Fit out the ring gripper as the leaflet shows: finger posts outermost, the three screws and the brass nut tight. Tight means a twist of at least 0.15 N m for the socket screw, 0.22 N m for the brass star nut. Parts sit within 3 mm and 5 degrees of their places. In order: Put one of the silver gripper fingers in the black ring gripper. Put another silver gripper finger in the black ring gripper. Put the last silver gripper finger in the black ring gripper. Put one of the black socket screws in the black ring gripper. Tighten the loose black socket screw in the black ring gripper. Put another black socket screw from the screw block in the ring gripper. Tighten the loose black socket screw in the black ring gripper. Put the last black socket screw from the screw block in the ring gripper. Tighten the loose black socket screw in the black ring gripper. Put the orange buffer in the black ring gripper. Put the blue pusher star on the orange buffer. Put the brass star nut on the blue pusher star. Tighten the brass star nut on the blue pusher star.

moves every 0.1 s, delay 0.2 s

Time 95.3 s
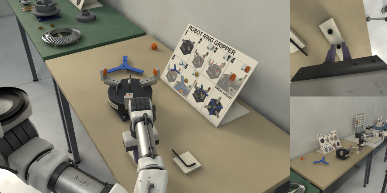C537 R494693416500600500405500469012e498634325

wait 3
R500488500
R500476502500498500500
R500469511500491500500
R501471519500485500500
R501482515500488500500
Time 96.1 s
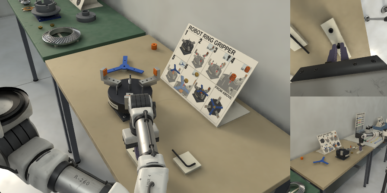C537 R494688416500600500405500469012e499632325

hold
R500499500
R500500500
R500499503500498500500e502494504
R501492514500489500500
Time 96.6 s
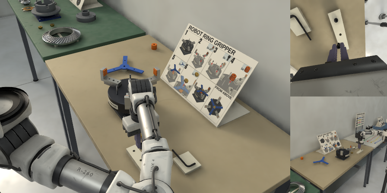C537 R494680422500600500411500455012e502628331

R502482527500478500500
R503476540500468500500
R503475547500461500500
R503475551500458500500e513484553
R503477552500457500500
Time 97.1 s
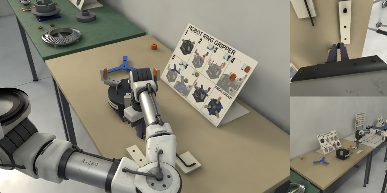C537 R495674431500600500427500432012e506623341

R503479553500456500500
R503480554501455499500e502489554
R504482554501455499500e499487553
R504483554501455499500e495488554
R504486555500454500500e491491554
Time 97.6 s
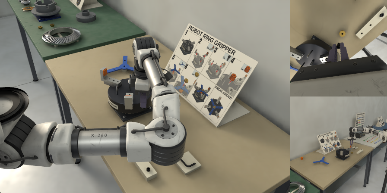C537 R496662458499600499496499400012e510616370

R504489555501454500500e488492554
R504490556501453499500
R504495555501454499500
R504506552501457499500
R505514545501462499500e480502542
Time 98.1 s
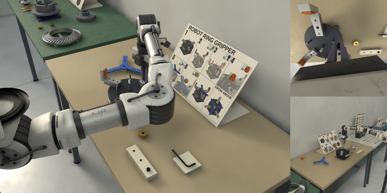C537 R498655490499600499577500436012e503611404

R504520529501475499500
R502520514501488499500
R502514504
hold
hold
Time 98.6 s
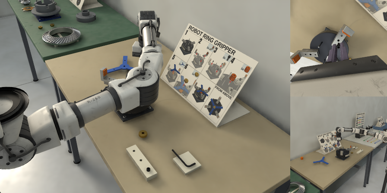C537 R499662506500600500597500477012e497614416

R500501499
R500501499500499500500
R500502500500494500500
R500503500500491500500
R500504500500493500500
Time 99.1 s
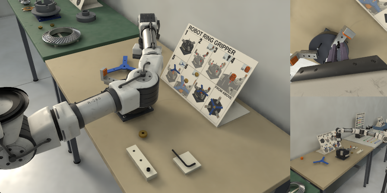C537 R499663506500600500598500478012e497614416

R500504500
R500505500
R500505500
R500506500
R500507500
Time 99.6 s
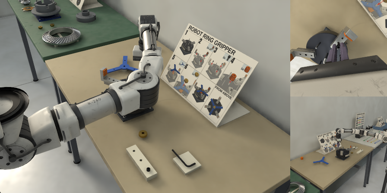C537 R499665506500600500599500487012e497616416

R500508500
R501508500
R501505500
hold
hold
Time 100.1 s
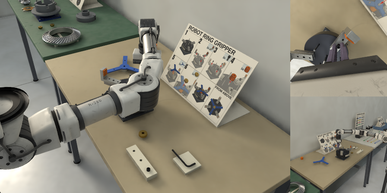C537 R499669506500600500599500487012e497618416

R500503500500525500500e500497501
R500503500500550500500
R500503500500562500500
R500503500500562501500e500503500
R500502500500563501500
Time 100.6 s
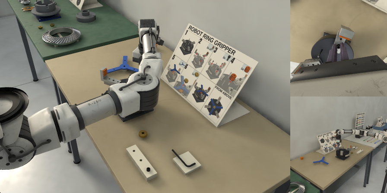C537 R499669506500600500577500437012e497618416

R500502501500563501500e500502501
R500502501500563501500
R500502501500563501500e500501501
R500502501501564501500
R500502501501564500500e501501500
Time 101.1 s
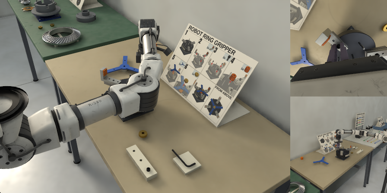C537 R499669506500600500477500403012e497618416

R500502501500563500500
R501502501500563501500e500501500
R501502501501563501500
R501502501501563500500e501500499
R501502501500563500500
